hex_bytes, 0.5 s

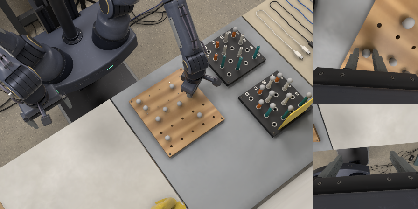R -381 1003 411, 0 100 0, -83 0 -56, 110. L 80 1230 593, 0 100 0, -50 0 -86, 31. Base. Camera 2063, -4 92 40, 100 5 0

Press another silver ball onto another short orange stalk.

8008008008008008000007FE7E9746800800800FFF800800800
